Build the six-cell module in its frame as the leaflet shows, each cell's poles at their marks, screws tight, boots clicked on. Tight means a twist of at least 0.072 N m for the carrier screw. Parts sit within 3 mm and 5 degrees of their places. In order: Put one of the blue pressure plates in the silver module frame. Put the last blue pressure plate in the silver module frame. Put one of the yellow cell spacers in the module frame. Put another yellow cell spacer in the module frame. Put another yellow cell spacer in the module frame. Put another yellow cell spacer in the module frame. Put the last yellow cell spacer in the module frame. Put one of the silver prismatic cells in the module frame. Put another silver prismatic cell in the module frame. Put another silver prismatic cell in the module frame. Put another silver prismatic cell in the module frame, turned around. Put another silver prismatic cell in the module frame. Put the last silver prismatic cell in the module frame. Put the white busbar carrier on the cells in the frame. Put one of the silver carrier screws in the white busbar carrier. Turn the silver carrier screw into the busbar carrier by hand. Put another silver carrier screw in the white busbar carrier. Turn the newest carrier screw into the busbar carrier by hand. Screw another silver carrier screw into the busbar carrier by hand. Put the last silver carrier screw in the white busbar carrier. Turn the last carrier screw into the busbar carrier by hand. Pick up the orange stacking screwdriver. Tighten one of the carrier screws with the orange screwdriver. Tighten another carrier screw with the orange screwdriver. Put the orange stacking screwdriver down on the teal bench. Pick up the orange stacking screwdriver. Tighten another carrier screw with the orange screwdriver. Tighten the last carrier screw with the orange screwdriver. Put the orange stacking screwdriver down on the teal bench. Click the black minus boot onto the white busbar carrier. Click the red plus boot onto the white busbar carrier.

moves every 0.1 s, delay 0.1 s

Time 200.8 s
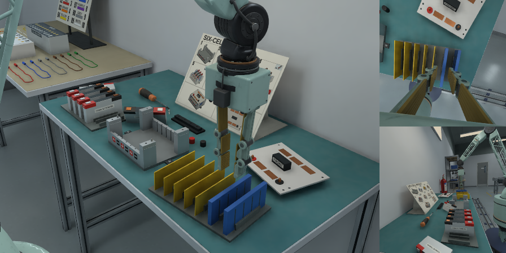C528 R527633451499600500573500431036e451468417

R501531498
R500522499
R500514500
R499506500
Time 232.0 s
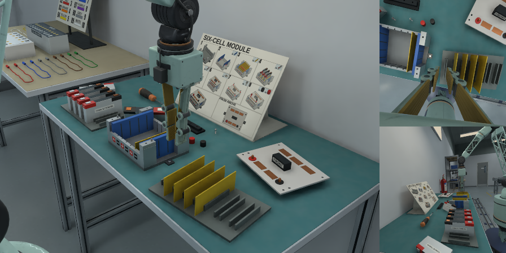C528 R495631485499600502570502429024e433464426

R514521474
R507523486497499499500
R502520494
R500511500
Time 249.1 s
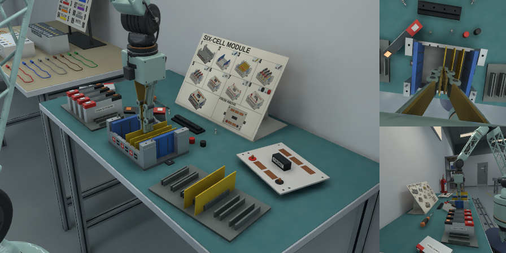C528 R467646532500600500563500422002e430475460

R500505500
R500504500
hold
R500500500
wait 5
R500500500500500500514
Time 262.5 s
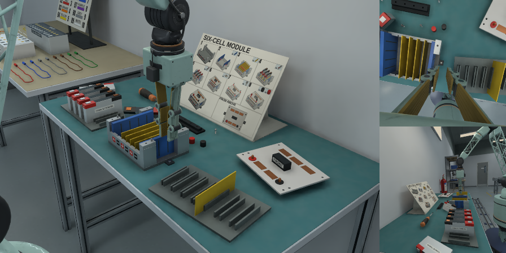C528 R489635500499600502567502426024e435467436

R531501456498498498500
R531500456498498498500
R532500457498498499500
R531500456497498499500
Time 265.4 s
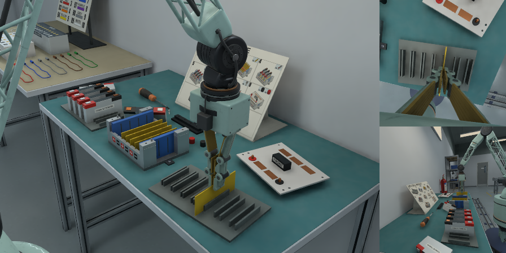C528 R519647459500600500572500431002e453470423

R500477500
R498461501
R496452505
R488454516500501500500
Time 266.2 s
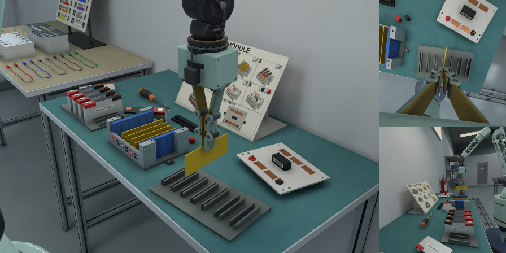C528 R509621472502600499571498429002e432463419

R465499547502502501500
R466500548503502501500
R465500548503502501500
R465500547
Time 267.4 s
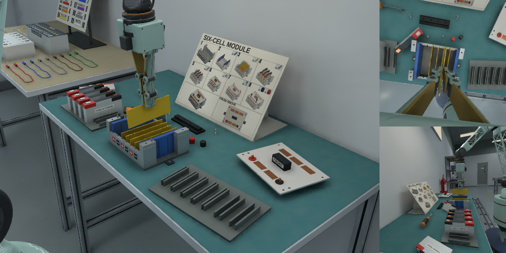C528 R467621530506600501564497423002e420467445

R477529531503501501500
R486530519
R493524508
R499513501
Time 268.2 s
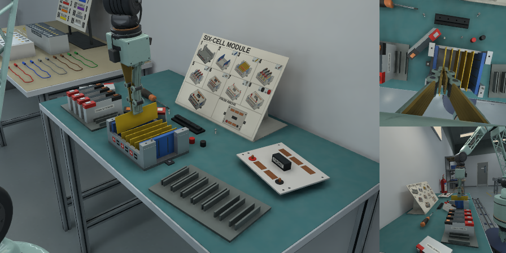C528 R458633541505600504563500422002e421471456

R500501501
R501501501
R501503501
R500504500
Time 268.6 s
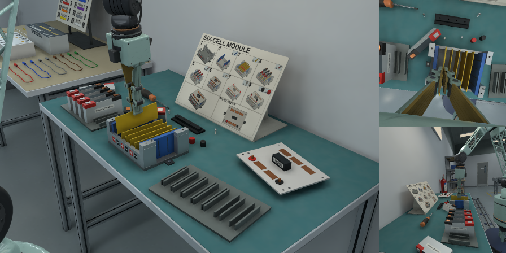C528 R458634542505600504563500422002e421472456

R500505500
R500504499
R499504499
R498504499
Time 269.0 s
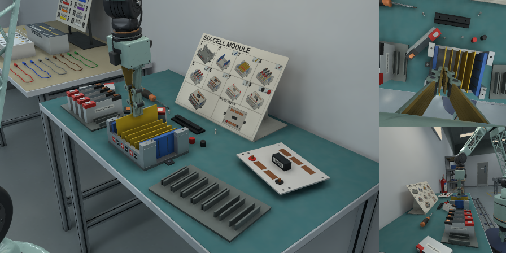C528 R458636541505600504563500422002e421472457

R499504499
R500504500
R501505501499500502500
R502505501498500503500
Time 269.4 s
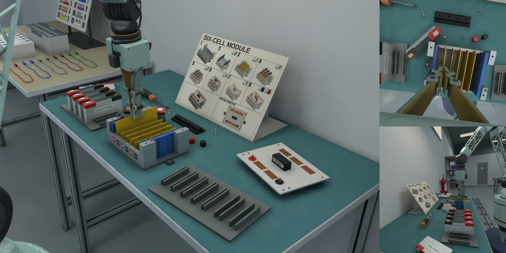C528 R458638541505600504563500422002e422473459

R502505502497500504500
R501505501498500503500
R501505501
R500505500
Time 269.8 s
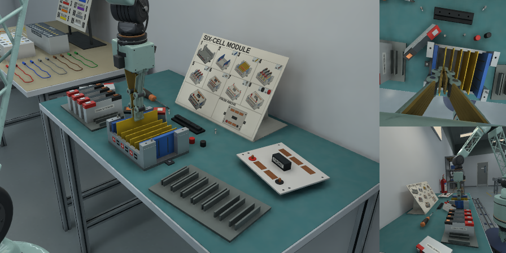C528 R459640542500600500563500423002e425475462

R500505500
R500505500
R500504500
R500505500
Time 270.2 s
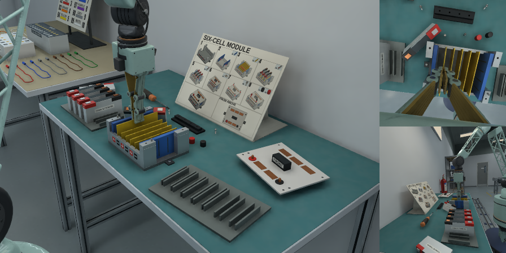C528 R459642542500600501563500423002e425476463

R500505500
R500505500
R500505500
R500505500
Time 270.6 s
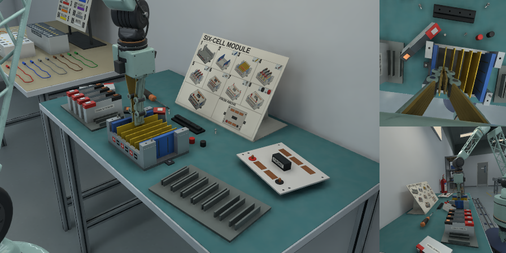C528 R459644542500600501563500422002e426477465

R500505500
R500504500
R500505500
R500504500
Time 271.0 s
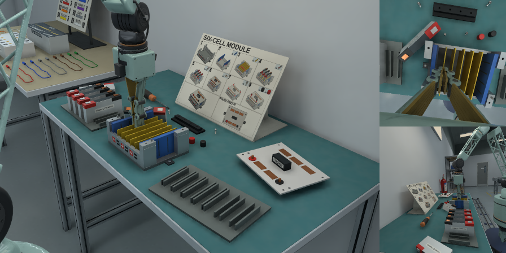C528 R459646542500600500563500423002e427477466

R500504500500500500500
R500500500
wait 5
R500500500500500500514
R500500500500500500507
hold
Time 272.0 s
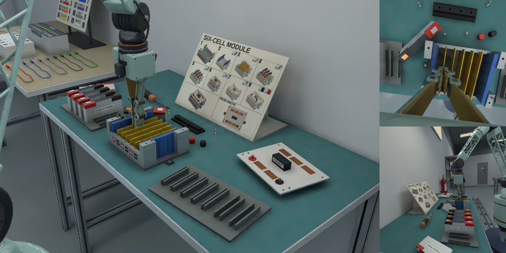C528 R459646542500600500563500422002e426477466

hold
hold
hold
R500496501
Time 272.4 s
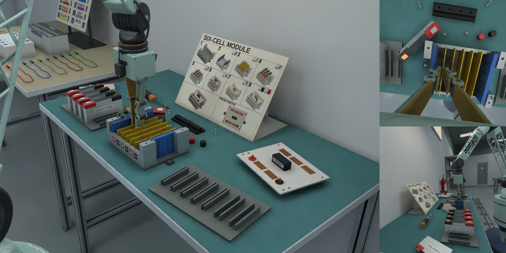C528 R459646542500600500563500422012e427477466

R499487501
R498476501500499500500
R496468503501497499500
R493469509502491498540
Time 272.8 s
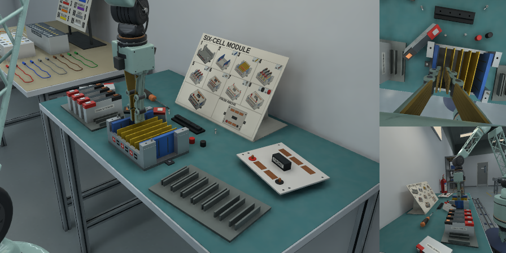C528 R458637542501600501565500424013e424474460

R486478517504483496540
R480490524505476495540
R475497528507471494540
R473500530509468495540
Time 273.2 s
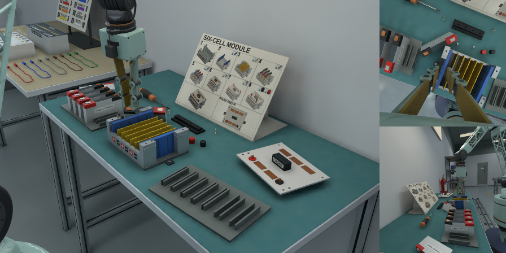C528 R450631552506599509585500448040e417472458

R472501530511467496540
R475502530512469498540
R477502526511473499540
R480502524510475500540
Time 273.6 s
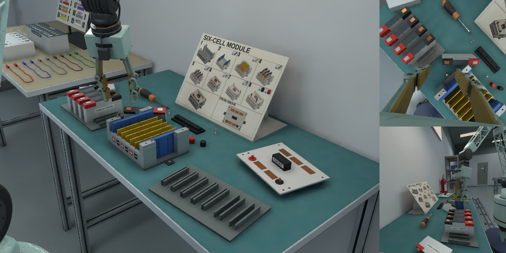C528 R440632564504597525599499490098e413471458

R481501522509477501540
R483501520508479502540
R483501518508481503540
R483502518507481504500
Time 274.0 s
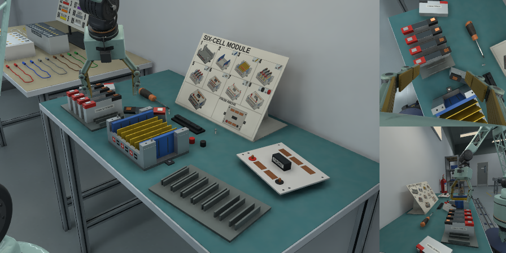C528 R432632572494594534598499521155e414472460

R484502518507481504500
R483503520507480504500
R482502520508479505500
R483504520507480505500
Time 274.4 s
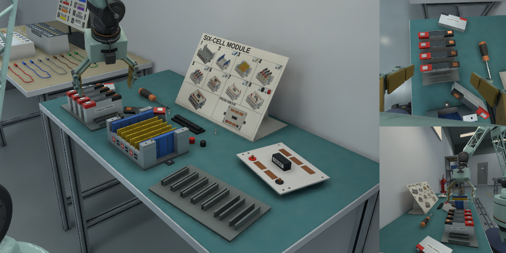C528 R424633580479590538587499549167e417476466

R488507516506484505500
R491508511505489504500
hold
hold
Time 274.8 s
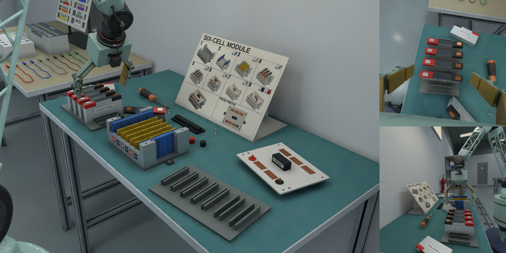C528 R420636585469587538578500563167e421479472

hold
hold
R500509500
R500518500
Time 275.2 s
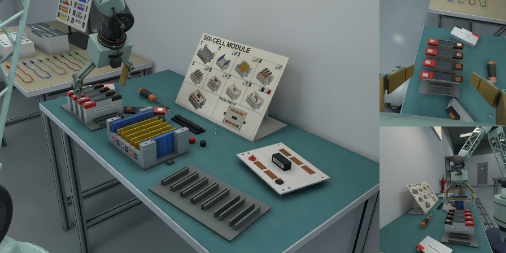C528 R420637585469587539578500562167e421480472

R500521500
R500517500
R501509500500500500500
hold
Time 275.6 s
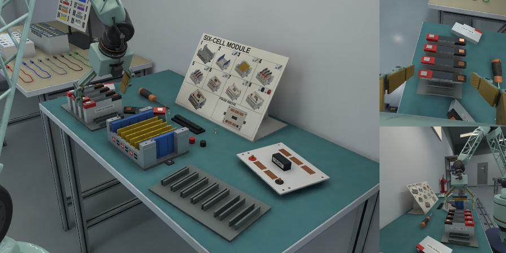C528 R420644585469587539578500563167e423483477

hold
R500500500500500500464
hold
hold
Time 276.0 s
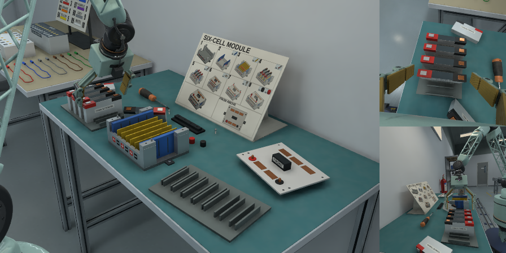C528 R420644585468586539578500563159e423483477

hold
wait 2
R500498500
R500490500
R500477500
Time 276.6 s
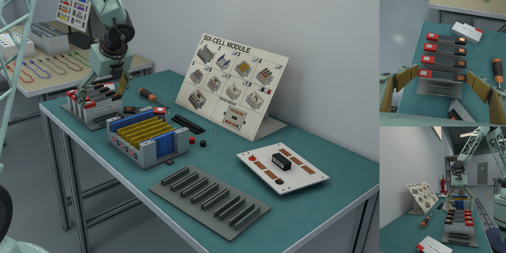C528 R420644585468586539578500563148e423482476

R501460499
R502449497
R509448490
R517456481501500499500
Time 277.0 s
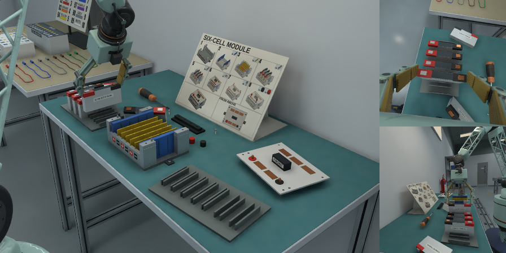C528 R421627584469587539578500563147e419475464

R527470470
R532481462501499499500
R536491458501499499500
R537496457
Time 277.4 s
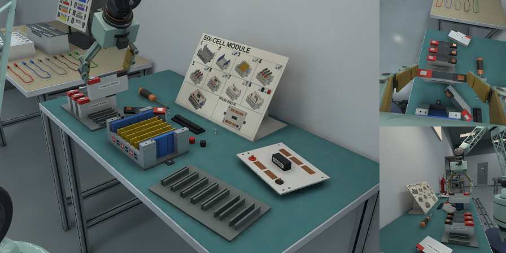C528 R433615571470586541578497563147e422469450

R537499457499500498500
R536502458499500498500
R534508460499500498500
R531515465499500498500
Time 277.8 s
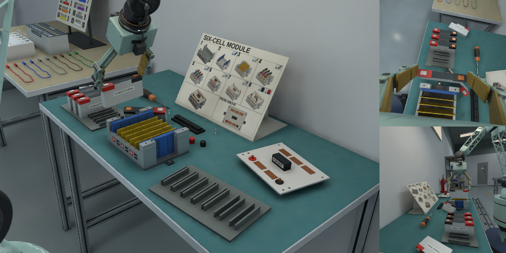C528 R448616553471586543578495563147e426466440

R520518477
R510518488
R503512496
hold
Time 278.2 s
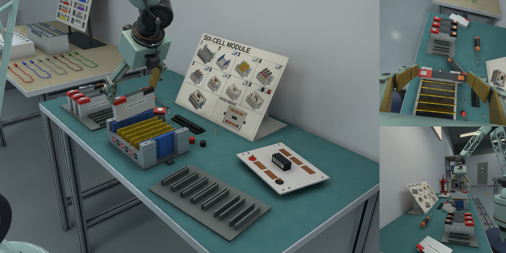C528 R456623545472586542578494563147e430468441

hold
hold
hold
hold
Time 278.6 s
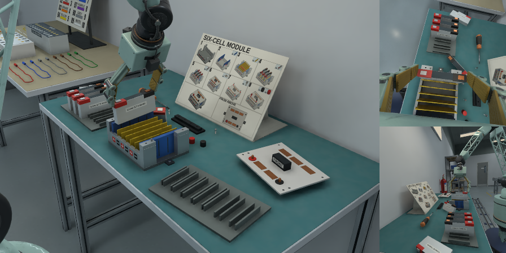C528 R455623545472587542578494563147e430467441

R500499500501501500500
R500501500
R500502500
R501504500
R500504499
